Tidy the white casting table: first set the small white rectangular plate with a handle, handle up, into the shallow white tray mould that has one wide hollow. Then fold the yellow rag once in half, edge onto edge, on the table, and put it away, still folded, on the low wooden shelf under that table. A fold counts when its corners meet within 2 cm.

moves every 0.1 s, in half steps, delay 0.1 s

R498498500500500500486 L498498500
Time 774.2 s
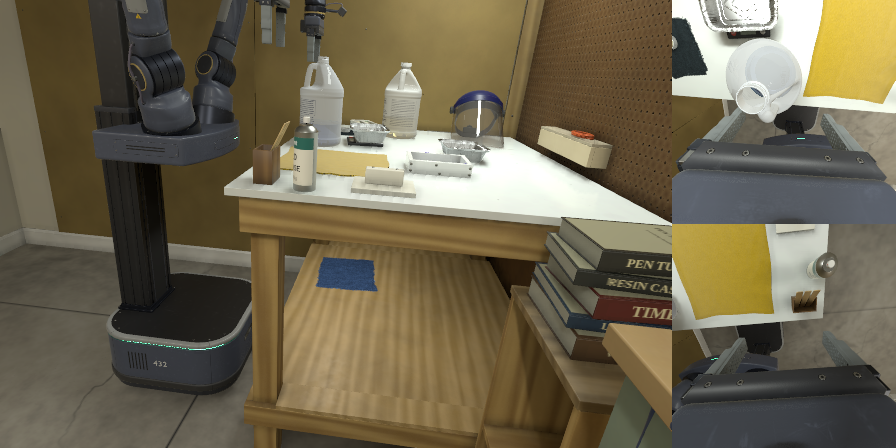C520 R462485513500600500487500401110e384426512 L481492622500600500487500401110e416424664

R504504500500500498500
R512510497500500494473
R529524490499500490500
R549536482499500484460
R568552477496500478473 L498500502
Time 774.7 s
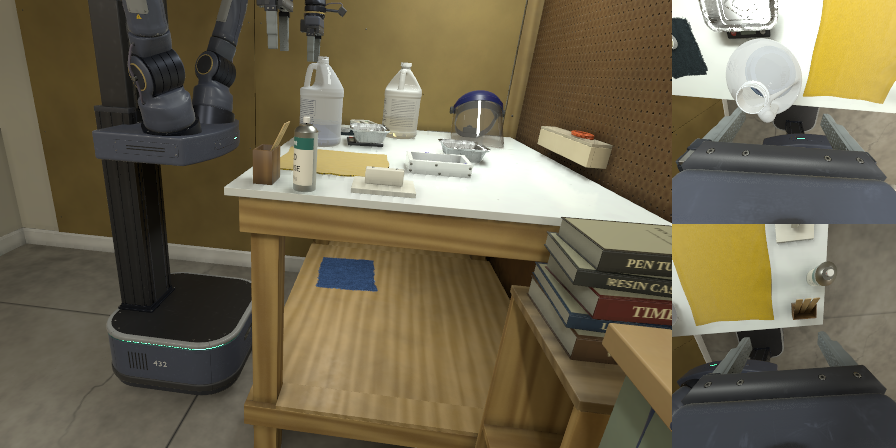C520 R468490510506600500487500401082e386427510 L481492622500600500487500401110e416424664

R582560472496500474478
R586564471496500472500
R588564469498500470500
R588564469498500470500
R590566467496500468500
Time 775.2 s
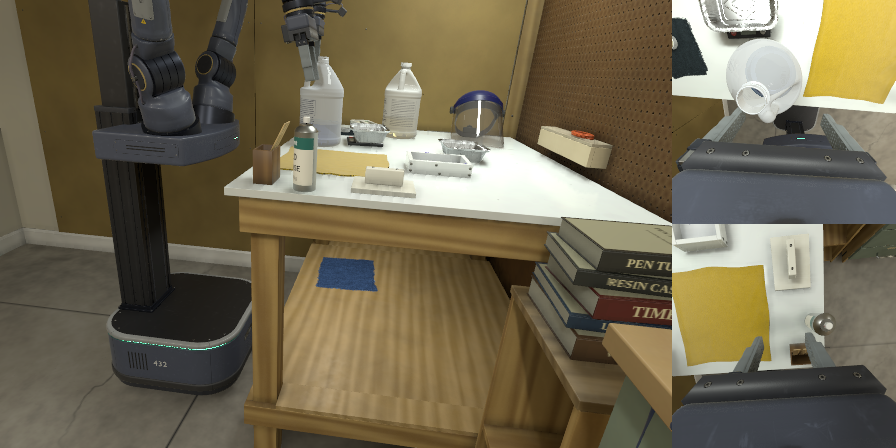C520 R490506502529596497487501401060e397432503 L481492622500600500487500401110e416424665

R590564469496500468500
R590564469496500468500
R586562469496500470500e556544468
R582562472496500472500
R570560476498500476500
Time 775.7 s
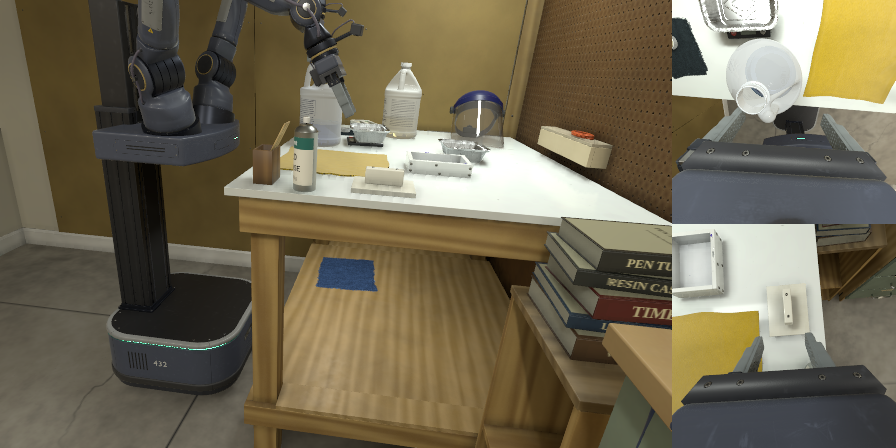C520 R513523494552585493487500401060e410442495 L481492622500600500487500401110e416424665

R553554484499500482500
R533542489499500486500
R516528495
R504514498
hold
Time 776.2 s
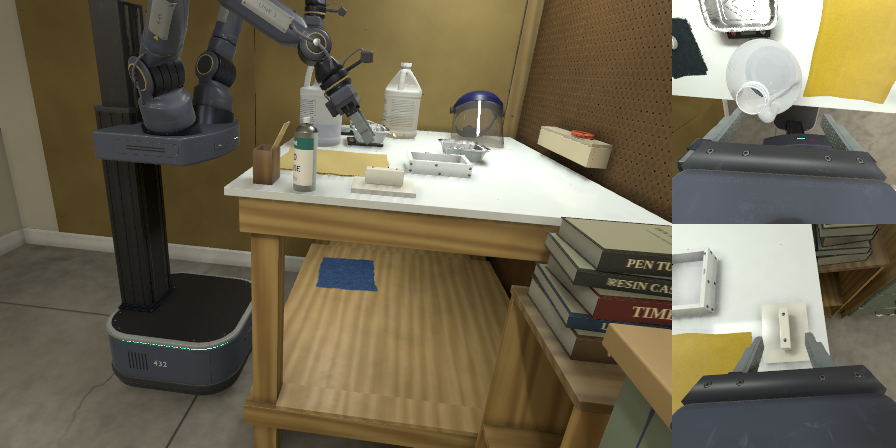C520 R521533491560580493488501401060e417448493 L481492622500600500487500401110e416424665

hold
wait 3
R496496502
hold
hold
hold
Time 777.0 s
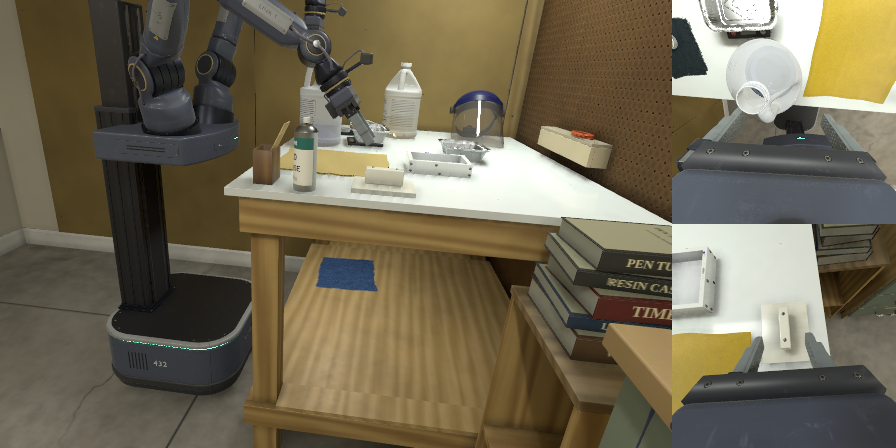C520 R521533491560580493487501401060e417447494 L481492622500600500487500401110e416424665

R500504500498500500497
R502514500
R506528502
R510542501
R512554499500502500494
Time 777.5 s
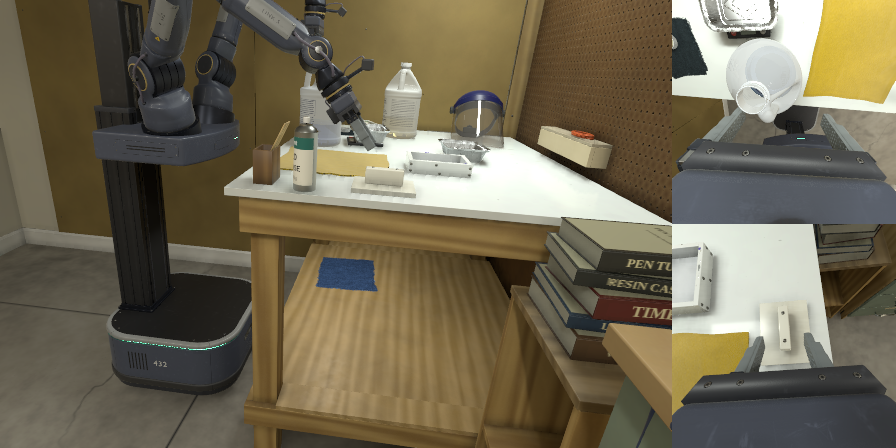C520 R522539491559580492487500401057e421450494 L481492622500600500487500401110e416424665

R514560499
R512556499
R510550499
R506534502
R504522502
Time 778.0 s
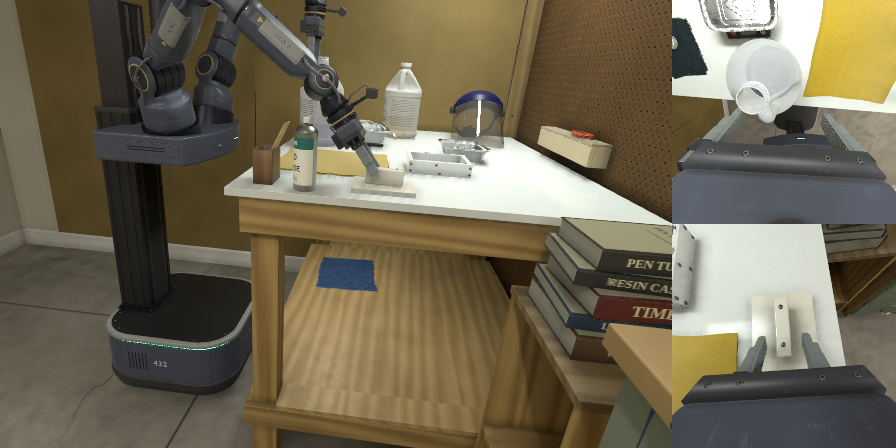C520 R525552491559580492487500401051e429456495 L481492622500600500487500401110e416424665

R502508500
hold
hold
hold
R496498502500500498460
R498498502500500498460
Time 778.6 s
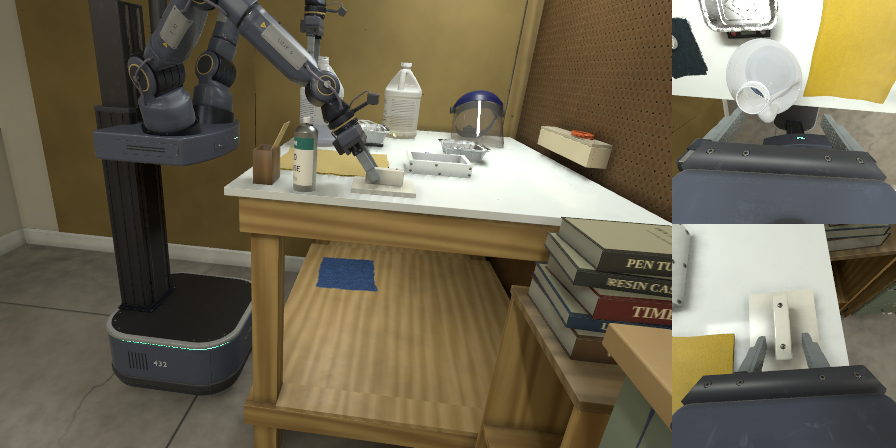C520 R526554491559580492487500401051e430457495 L481492622500600500487500401110e416424665

R498498502500500500460
hold
R498498500500500500461
hold
hold
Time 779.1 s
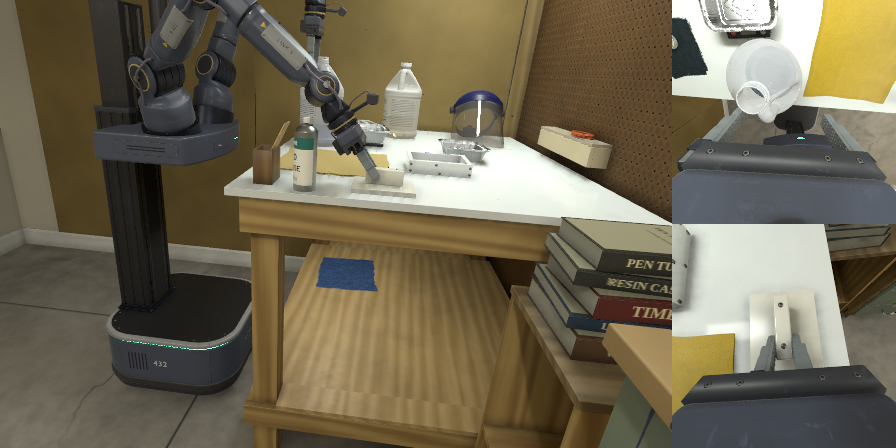C520 R526554491560580492487500401022e430457495 L481492622500600500487500401110e416424665

hold
R498494500
R498488500
R500474504
R505458510
R514446523
R525438538e501486514
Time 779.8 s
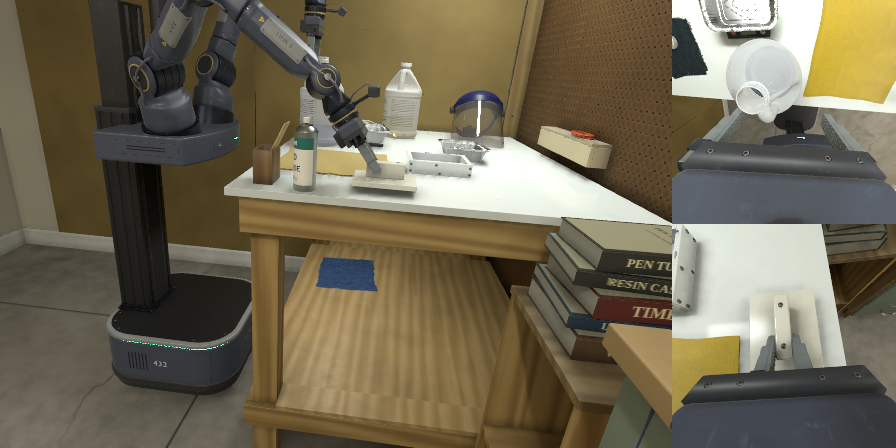C520 R527547492559580492486500401022e428454495 L481492622500600500487500401110e416424665

R538442555e516492525
R551452568e531498536
R558470580e546508545
R563480585e552516548
R563490585e556524552
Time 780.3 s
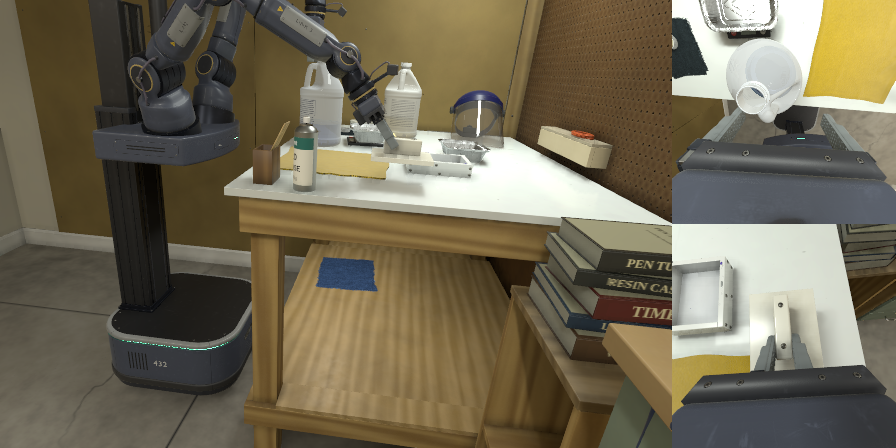C520 R541537509559580492486500401022e436454504 L482492622500600500487500401110e416424665

R563494587e558530556
R563498587e557536558
R563498589e557542560
R563498587
R560498582
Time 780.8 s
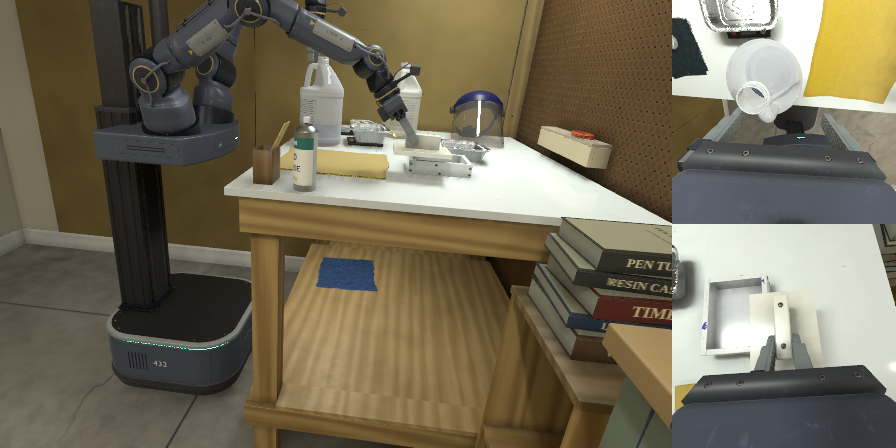C520 R558537531559580492486500401022e451464519 L482492622500600500487500401110e416425665

R556502576
R550506570
R541508557500500496500
R532508546
R523506532
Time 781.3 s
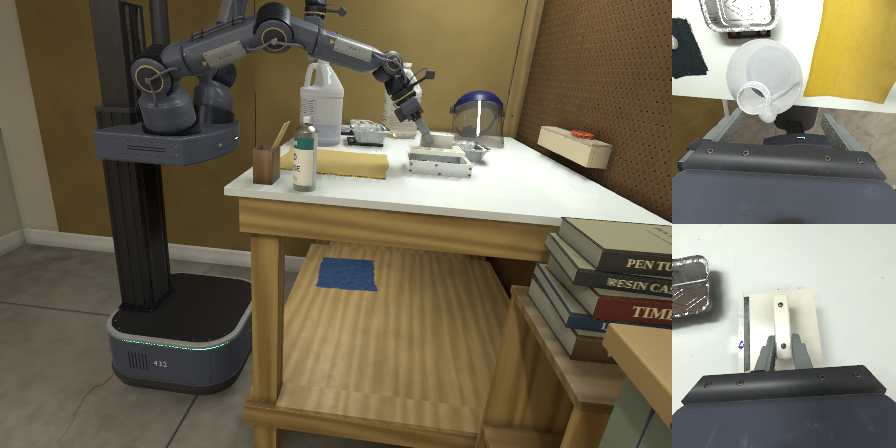C520 R570540548560580492486500401022e460477534 L482492622500600500487500401110e416425665

R516504521
R507500512
hold
R498496500
hold
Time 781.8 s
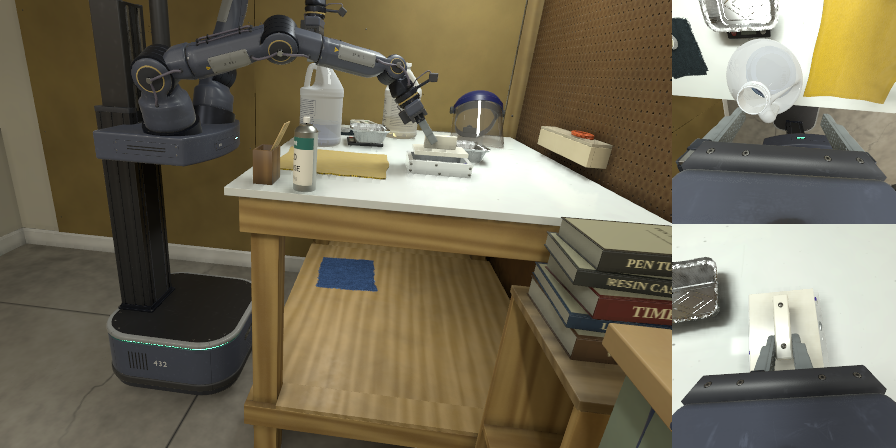C520 R573541551560579492487500401022e462481538 L481492622500600500487500401110e416425665

hold
R498500498
R498504498
R498508496
R496508496
R496508498
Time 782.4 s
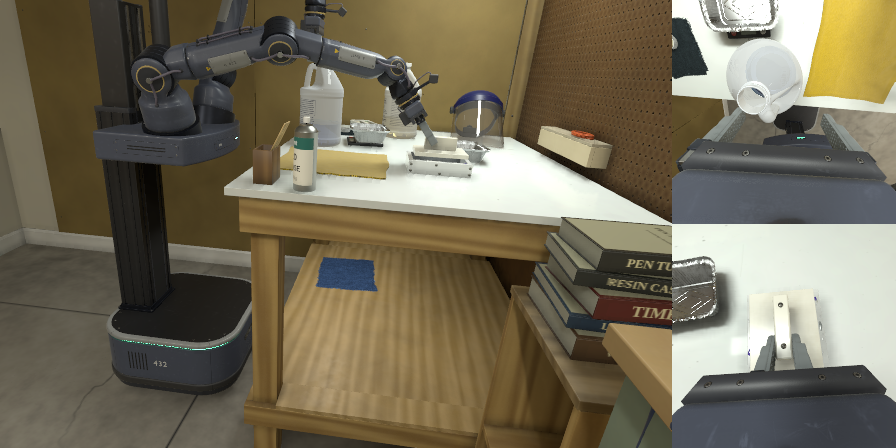C520 R573542550560579492486500401022e462481537 L481492622500600500487500401110e416425665

R496508498
R498510500
R498510500
R498510500
R496506498
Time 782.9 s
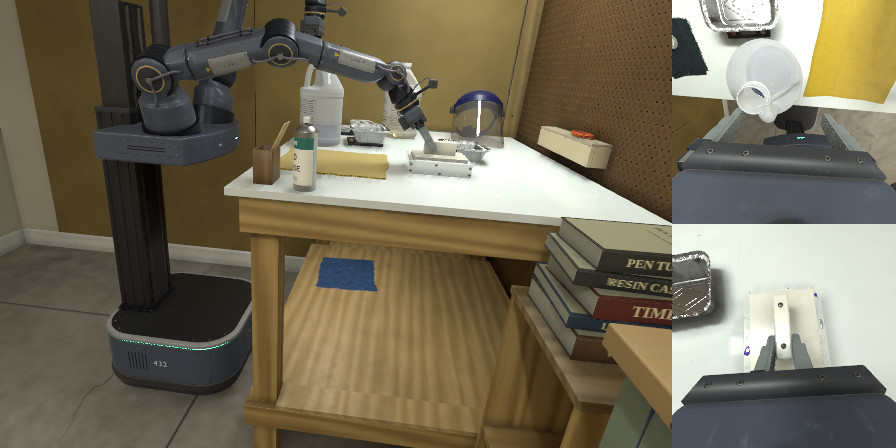C520 R573546550560579492486500401022e463483537 L482492622500600500487500401110e416425665

R496508498
R498508500
R498510500
R498508500
R496508500
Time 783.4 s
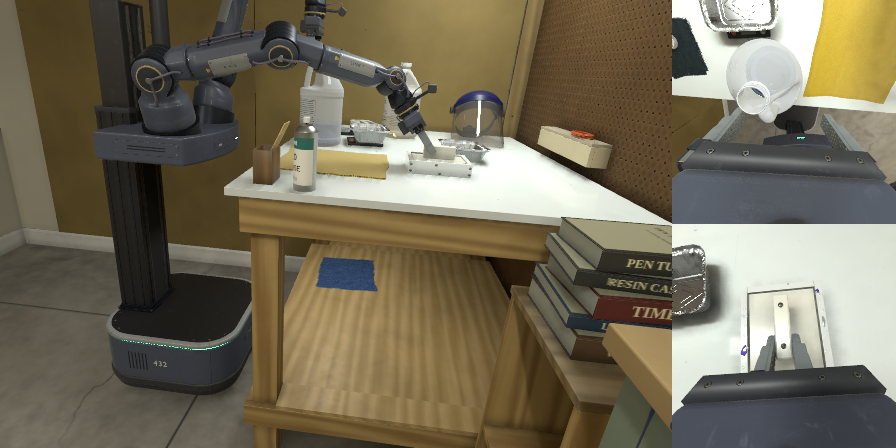C520 R573549550560579492486500401022e463484537 L482492622500600500487500401110e416425665

R496508500
R496508500
R498510500
R498510500
R496496500
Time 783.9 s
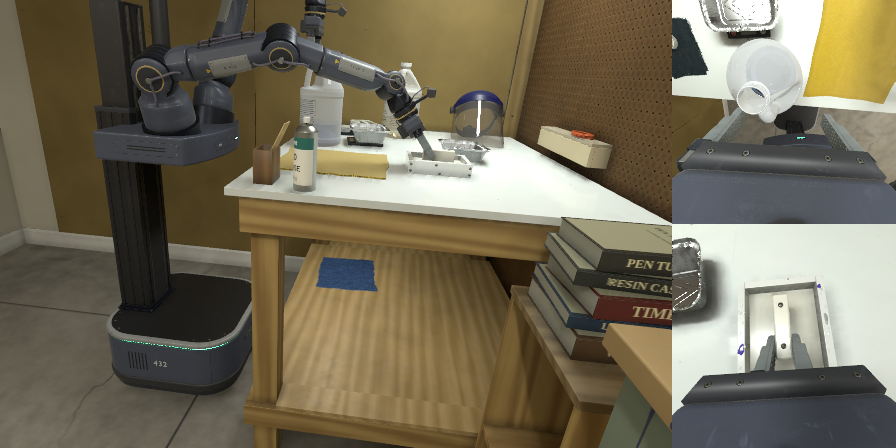C520 R573551550560579492487500401022e463485538 L481492622500600500487500401110e416424665

hold
hold
hold
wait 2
R498498498500500500504
L496492500
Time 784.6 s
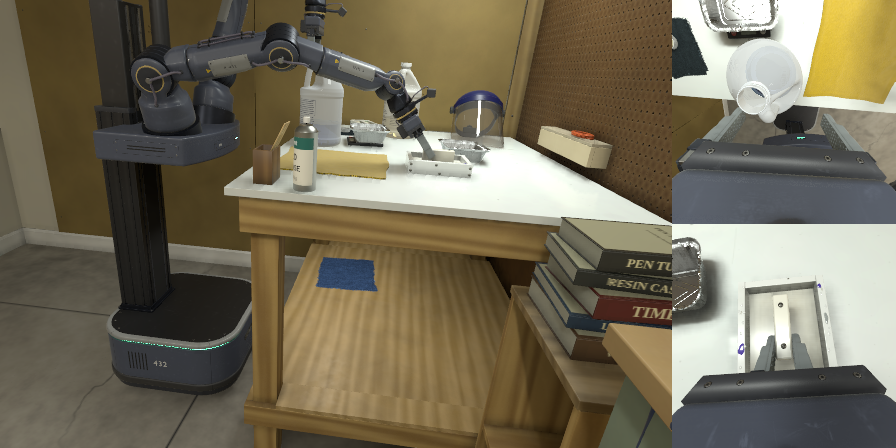C520 R573551550560580492487500401022e463485537 L481492622500600500487500401110e416425665

R500498498500500500514 L492482499
L486468495
R496498500500500500510 L481456489
L476448476
R496492500 L469450460500500500488
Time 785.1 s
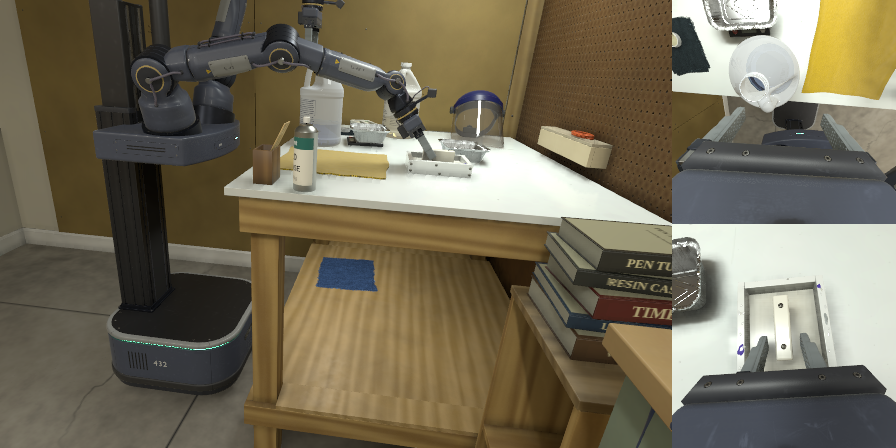C520 R573551550560580492486500401046e463485538 L478483620500600500487500401110e414424665

R494480500 L468466444500496500500
R488466501500500500497 L469486436500492500475
R478454498502502500500 L474514444500486500500
R468450496502508502500 L480536455500478500468
R451456492506516506500 L486552471500468500500
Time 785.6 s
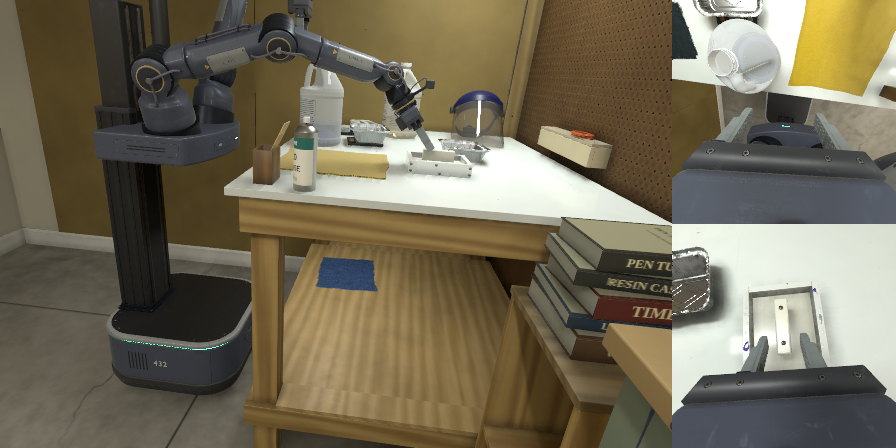C520 R569542550560580491484501401043e460476535 L471483606500600500497500400074e415424661

R439474487509522507494 L493558485500464500483
R424490480511530509500 L493564490500460500500
R416502478513534511497 L493564490500460500487
R410508477513536511500 L491564489498460500500
R410508477513536511497 L491562489498460498486
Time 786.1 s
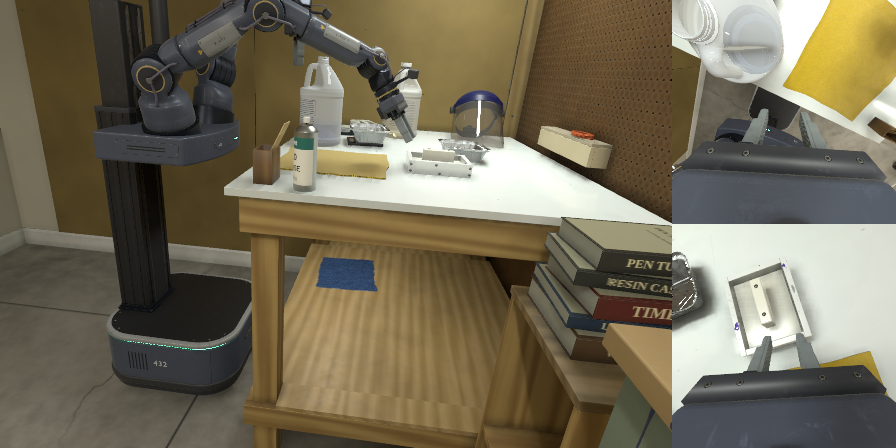C520 R551540546551585485459508409034e452459532 L470499603499600500531500405045e417424659

R410508479513536511500e469458484 L491560491500460498500
R408508479513536511497 L491562491500460500495
R408510479513536511500 L491562489500460500500
R406508481515536511500 L493562488500460500500
R406508481515536513500 L493562488500460500500
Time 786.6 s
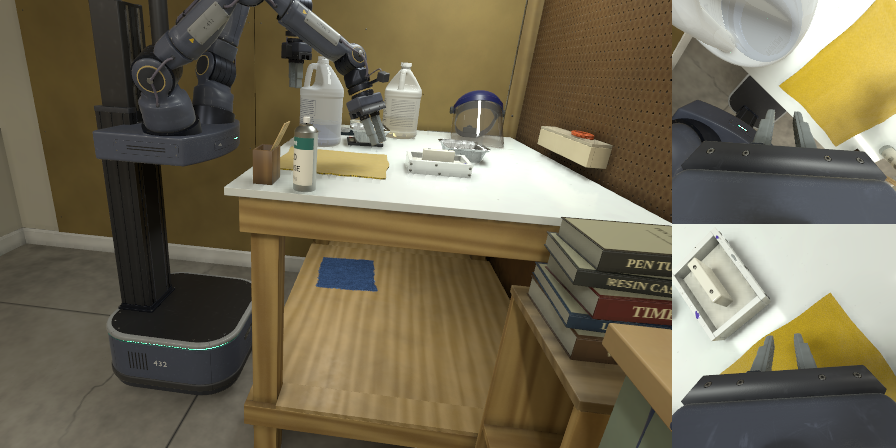C520 R527543541537591482432513428028e442448529 L468515600500600500562500422026e421424654

R404508481513536513500 L493562490500460500500
R404510483513534511500 L493562492500462498500
R405508485513534511497 L494562494500462498500
R404508483513536511500 L494562494498460498500
R404508483513536511500 L498562494498460500500
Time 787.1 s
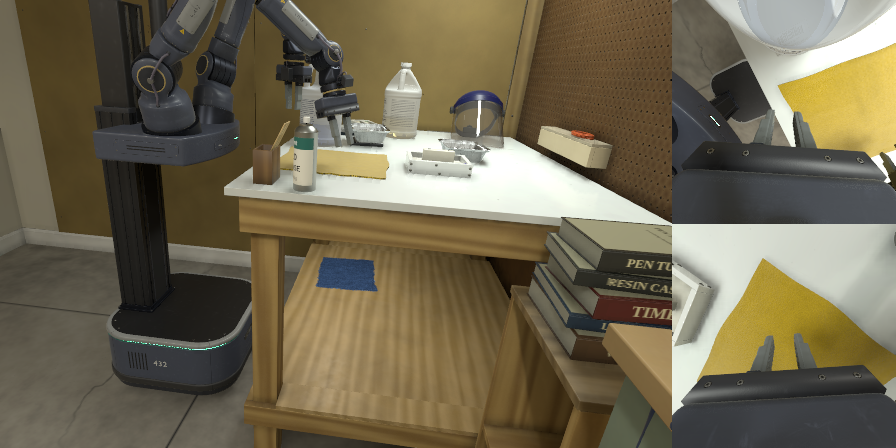C520 R503545536523596483412513454025e432439526 L467532598500600500586500448026e427426646

R405508485515536511500e462480475 L500562496500460500500
R407508485515536511500e462482473 L502562498500462500500
R404508483513536513500e460482475 L502556500500464498500
R407508485513534511500 L502546502500470498500
R405508487513536511500 L500534502500478500500
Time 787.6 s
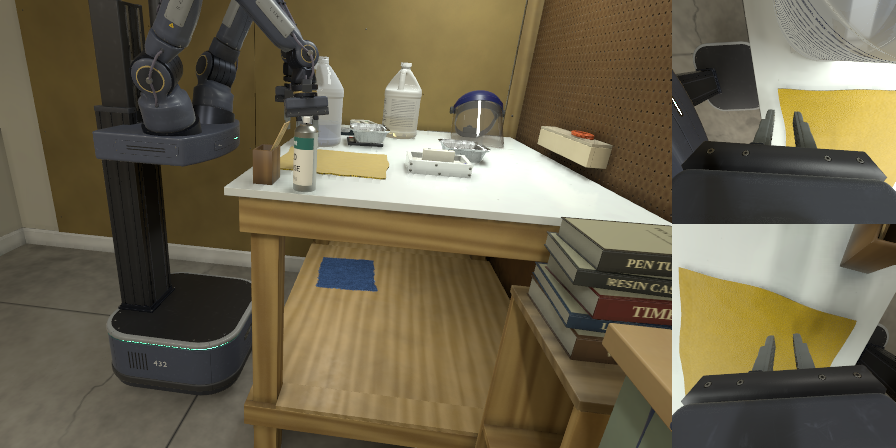C520 R479548533510599490401508485025e421434520 L468547598500600500598500478026e433429637

R407508487513536511500 L500522502500486500500
R415506487513532511500 L500510502
R429506489511526509500
R447504494507520508500
R466502497504514504500
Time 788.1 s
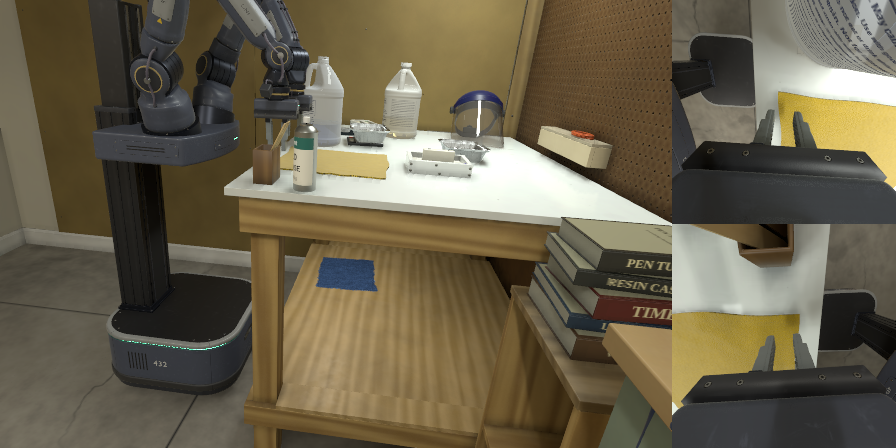C520 R460549530501600499401501512025e412430517 L468550598500600500599500484026e435431635

R484500499502506502500 L500498500
hold
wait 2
R498498500
hold
L496498502
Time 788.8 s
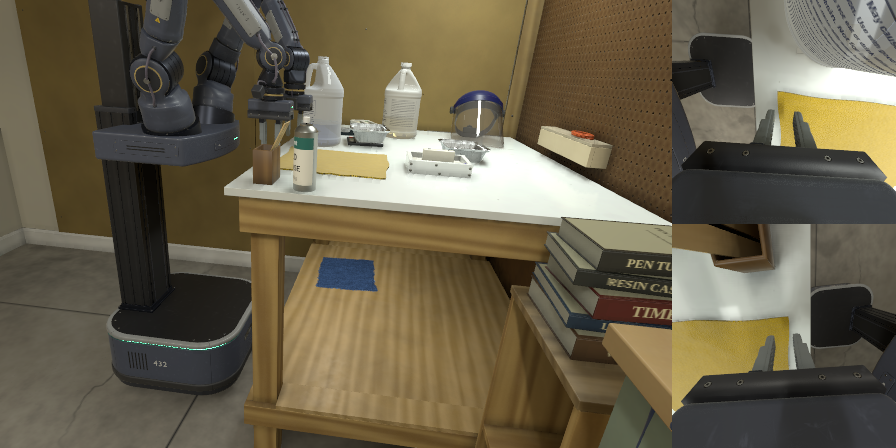C520 R458550529500600500401500515025e410430516 L468550598500600500599500484026e435431635

hold
L496498502
hold
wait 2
R498502502 L498502502
R498506502 L498508502500498500500
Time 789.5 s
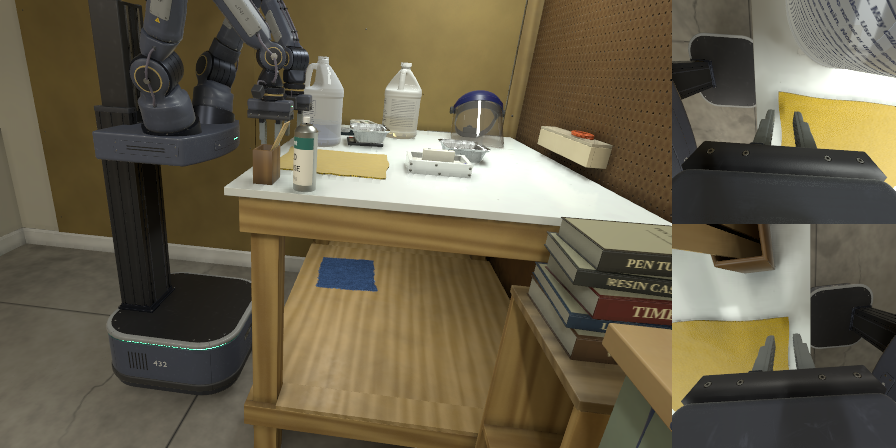C520 R458550530500600500401500515025e411430516 L468550598500600500599500484026e435430635

R498514502 L500516502
R498522502 L500522500
R498530502 L500528500498500498500
R498532502 L500532502
R498530502500502500500 L500532504
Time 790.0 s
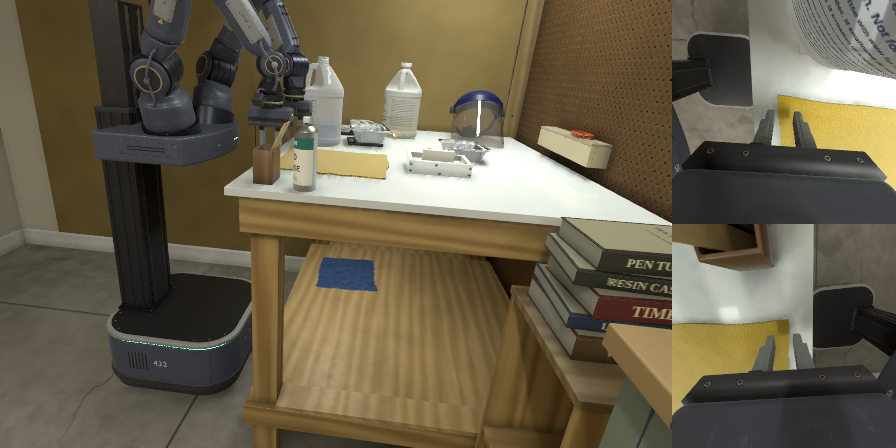C520 R458556530500600500401500514025e416432517 L468556598500600500599500485026e438433632

R498526502 L500526502
R498518502 L498518502
R498510500 L498512502
R498504500
hold
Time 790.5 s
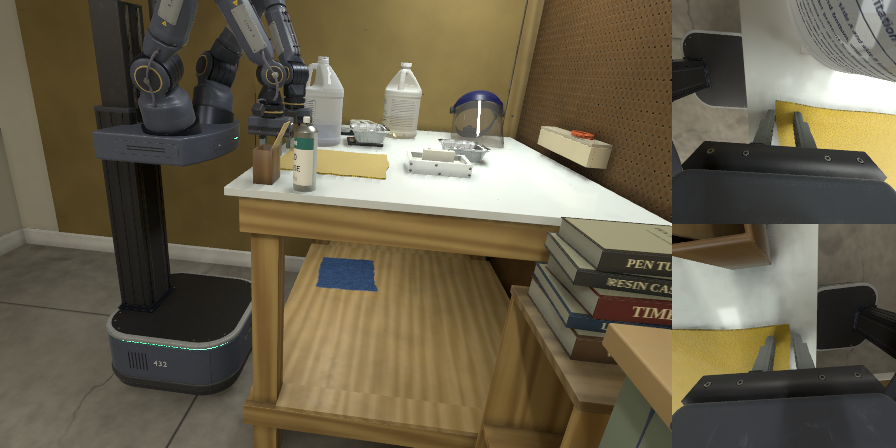C520 R458560530500600500401500515025e420434517 L468560598501600500599499485026e441435629

hold
R498502500500500500490 L498502502500500502490
R498502500500500500490 L498502502500500502490
R498502500500500500490 L498504502500498500490
L498504502500500500490
L496502502500500500492
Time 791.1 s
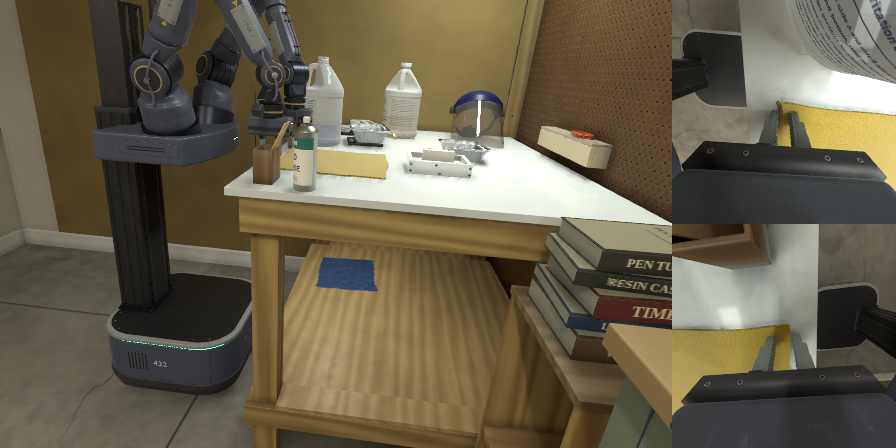C520 R458560530501600500401501515016e420434517 L469560598501600499599499485016e441435629

R496502500500500502492 L496502502500500500492
R496502500500500502492 L496504502500500500494
hold
hold
hold
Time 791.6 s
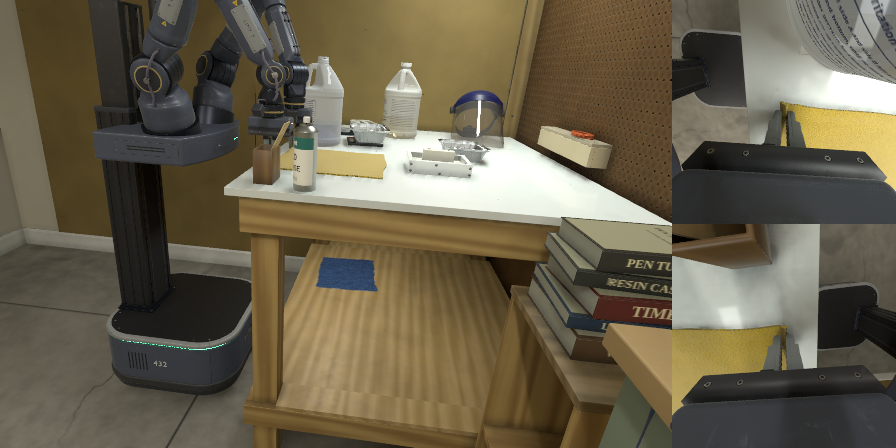C520 R458560530500600500401500515006e420434517 L469560598501600499599499485005e441435629

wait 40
R496500500 L498502502
R498496500 L498498500502500502500
R500488500 L502490500
R508474497 L508474497
R517458493 L518458495500500498500
R529442490 L527444490500500496500
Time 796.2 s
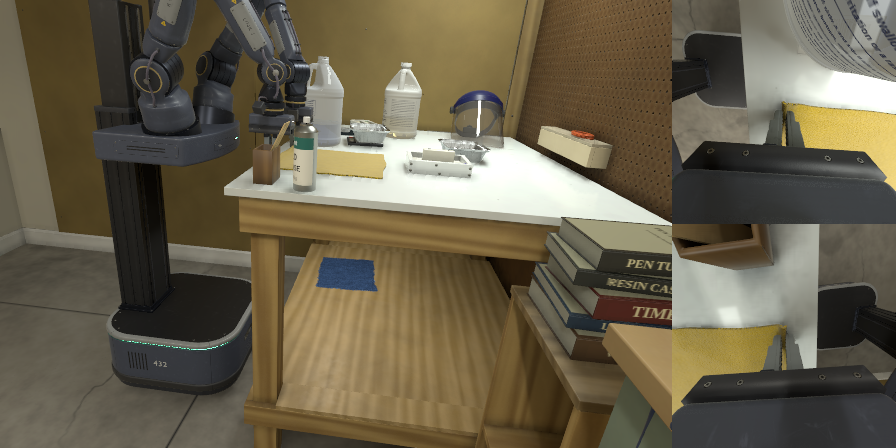C520 R460557529500600500401500515006e417433516 L470557598500600500599500485005e439433631

R541434487 L539436487500500496500
R553432488 L551434486500500494500
R563438487 L561438485499500492500e499496516
R573446488e520510494 L571444486499498490500
R579458488 L579454488497498490500
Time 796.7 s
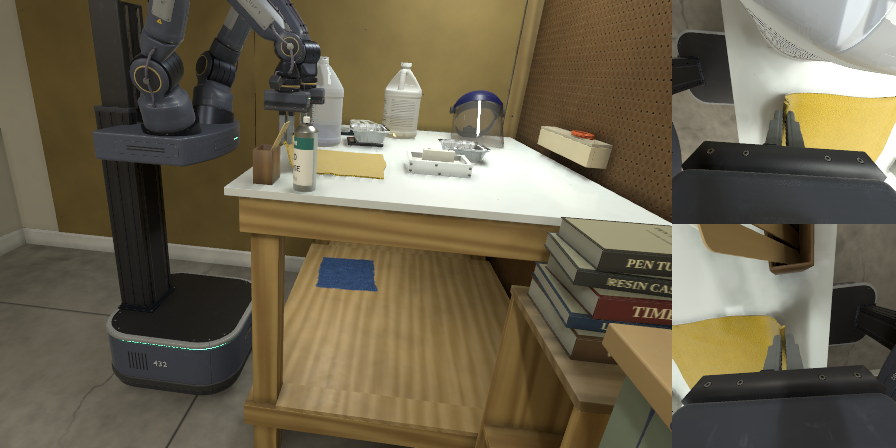C520 R473541526500600500401500515006e414432515 L482541594505600500599495485005e437431635

R583474488 L583472488499500490500
R587486489498498500500 L587486487499500488500
R590504491 L587502489499500488500
R590516491 L590514491497500488500
R586526493500500498500 L588524493497500488500
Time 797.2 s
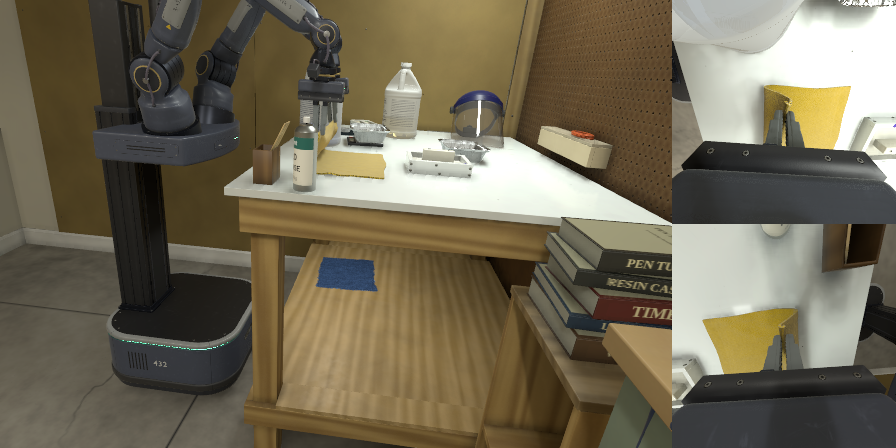C520 R495537523499600500401499514006e429441516 L505537590514599498598486486005e445437631

R580528496 L582528496499500488500
R568522499 L568522499499500490500
R558516500 L556516500499500490500
R538508499 L540508501
R522502500 L522502500
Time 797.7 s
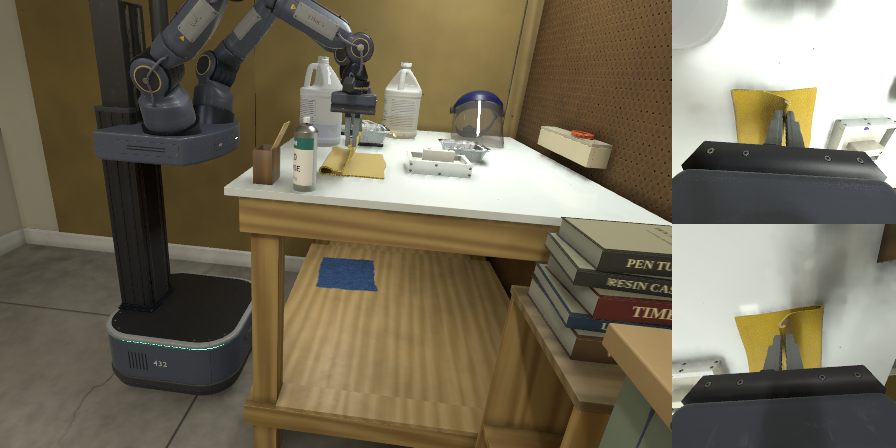C520 R513543521499600500401499514006e442452519 L523543589522597497597478486005e453446627

L510498499
L500498500500500498500
hold
hold
hold
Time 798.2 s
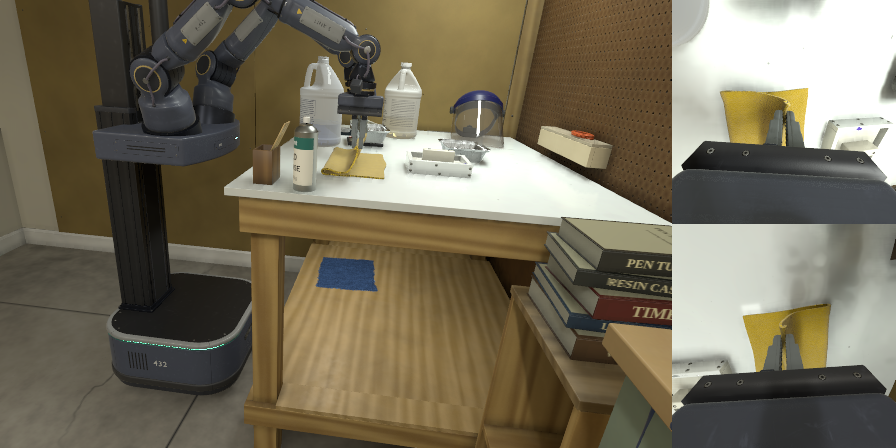C520 R515543521500600500401500514006e443453519 L525543589523597497596476486005e453446626

hold
R504500500 L500500502
R508502499 L504502502
R516506499 L512506501498500498500
R524510498 L516510501
R528518498 L518516501
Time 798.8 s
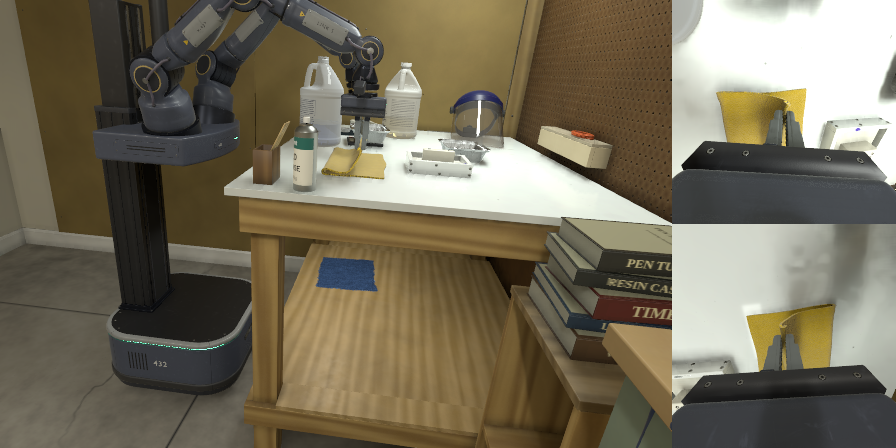C520 R519544521500600500401500515006e446456520 L528544589524597496596476487005e455448626

R528526498 L518524499
R526534498 L518532499
R524538498 L516538501
R522538498 L512538501
R518536499500498498504 L510536499500500500505
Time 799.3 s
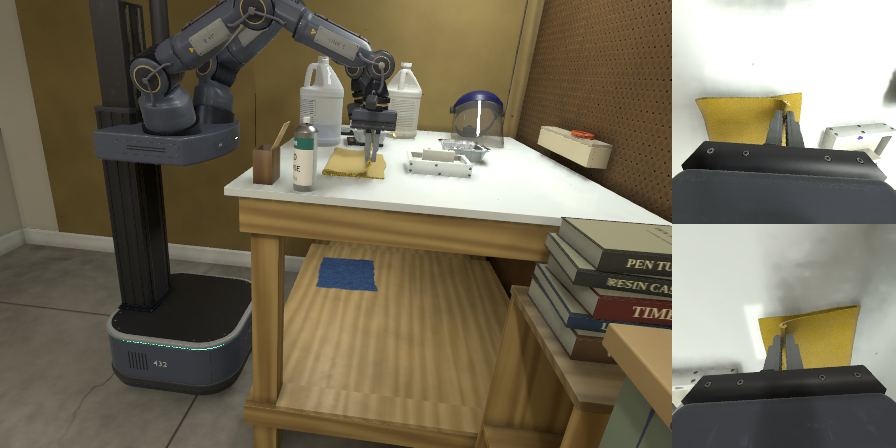C520 R526553520500600500401500515006e452466521 L532553588524597497596476486005e460455624

R514528499 L508526499
R508518499500500500512 L504520500500500498512
R504508500
R500502500 L500502500500500500500
hold
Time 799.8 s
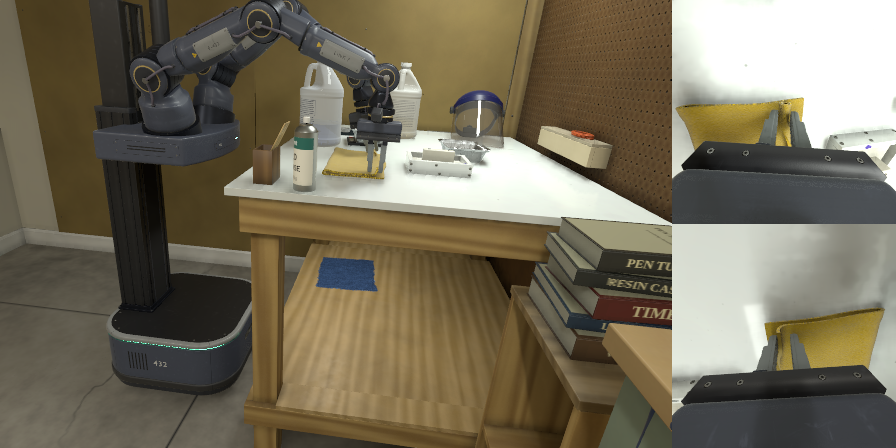C520 R528558519500600500401500514018e455470521 L534557588524597497596475486017e462458623

R498500502500500498508 L498498502500500500509
L498496502
hold
R498496500 L498496500
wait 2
L498496502
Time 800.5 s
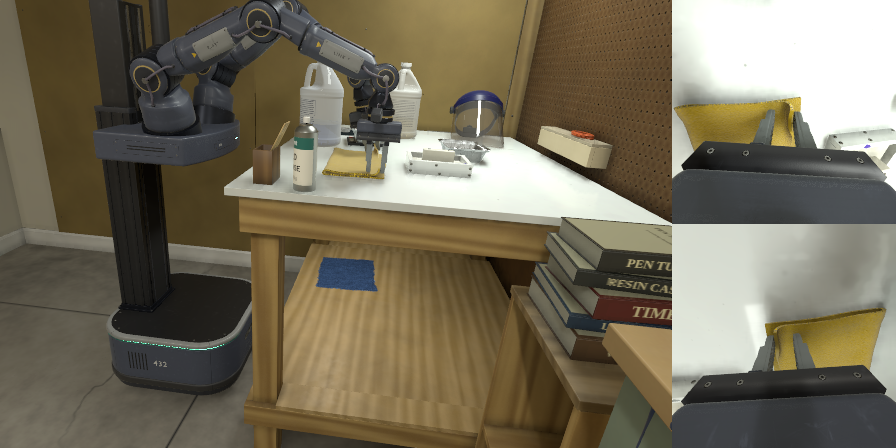C520 R528558519500600500401500514026e455470521 L534557588524597497596475486026e461457623

hold
hold
hold
R498490502 L498490500
R498480502500500500503e500502494 L498480500
R496466502500496500500 L496462500
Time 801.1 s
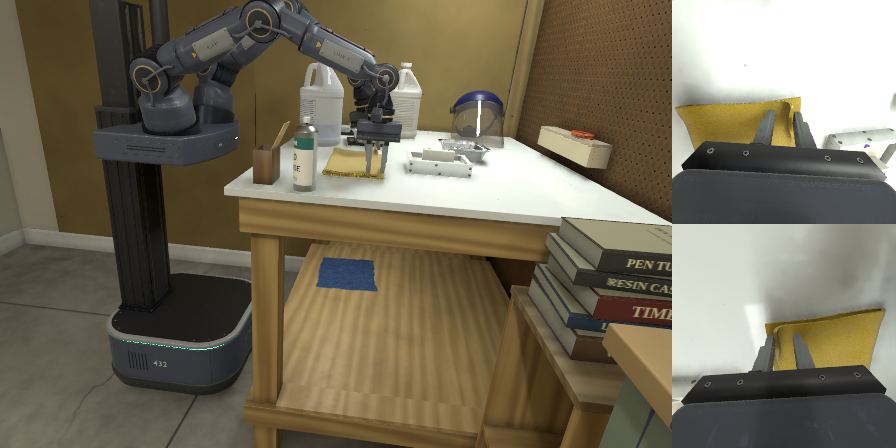C520 R528557519500600500401500514026e454469521 L534555588524597497596476486026e461457623

R494462500500492500507 L490446501
R494464502500484500500 L476432496500504500500e477464518
R492470505500478500504 L457426493500506502500
R490482505500470500500 L437426493502510504500
R490492505500466500503 L419428492502512504500
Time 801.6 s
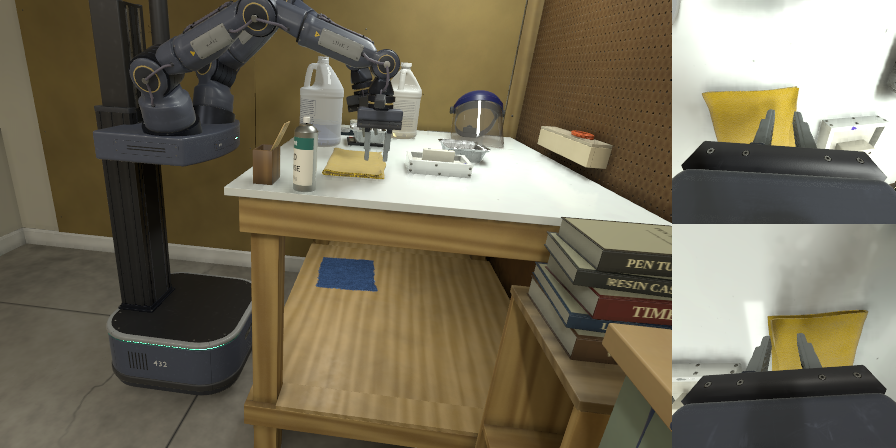C520 R527549520500600500400500502037e452465520 L528541587524597496596476484026e453446627

R488500505500464500500 L408432497502514504500
R488500505500462500504 L402436504502516506500
R488498505500462500500 L401440516502516506500
R490500507500462500503 L402444524502516506500
R490500507500462500500 L400446534502518506500
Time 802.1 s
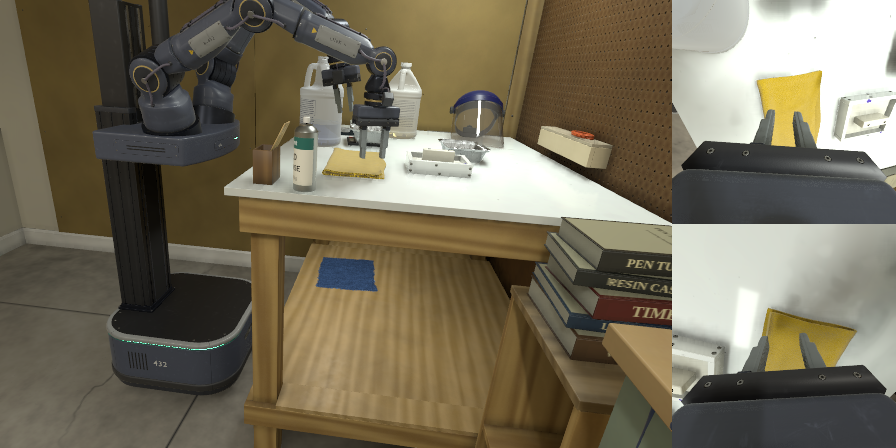C520 R525549521500600500405500469047e451464518 L505524588520598495593480471026e436431637

R488498505500462500503 L401452542504518506500
R488498505500462500500 L404456552504518506500
R488500505500464500500 L406460557502516506500
R488500505500464500500 L411464565502516506500
R490500505500462500500 L411466571505518508500
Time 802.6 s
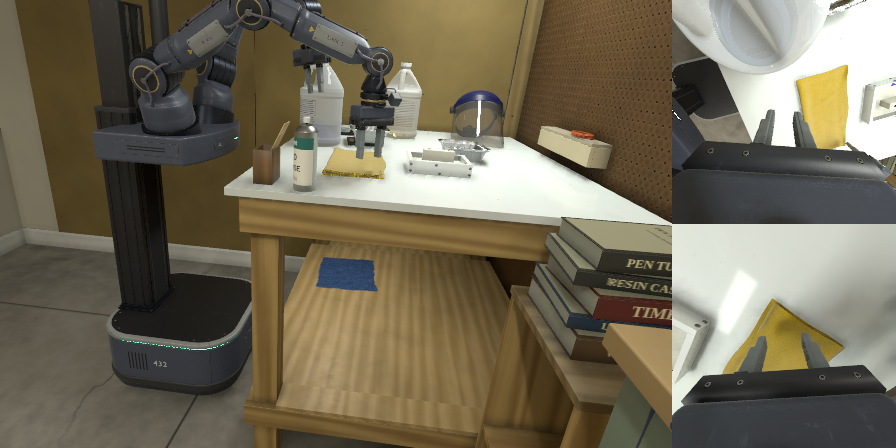C520 R523549522500600500420500440050e449463516 L481513600515599495589484456026e418423655

R490498505500462500500 L416470577505518508500
R490500505500464500500 L420474580502516506500
R488498505500464500500 L422476584502516506500
R488498505500464500500 L423478588504518506500
R488500505500462500500 L427480590504518506500
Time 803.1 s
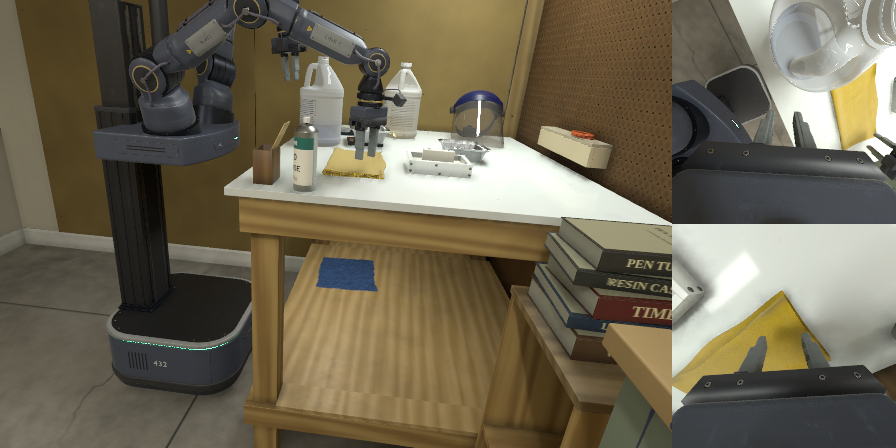C520 R520549523499600500445500417050e448462515 L460506620510599495581489443026e396425675

R490500505500462500500 L429480594504518506500
R490500505500462500500 L433480595505518508500
R490500503500464498500e495502486 L435480597505518508500
R490500503500468498500 L437480597505518508500
R490498503500472500500 L439480599504520506500
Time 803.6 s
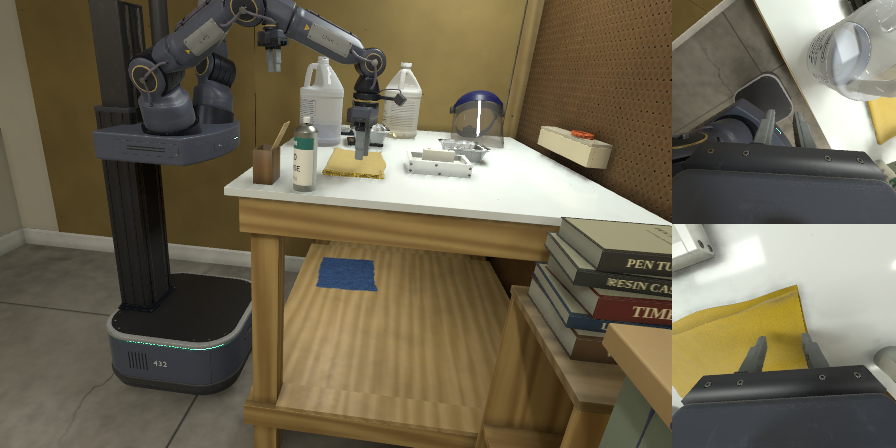C520 R518550524500600500475500403050e446462512 L444501644505600497571495430026e374435690

R492498503500478500500 L445480593504518506500
R494500502500488500500 L454482578502516506500
R498500500500494500500 L466486557502512506500
L479490538502508504500
L489494519
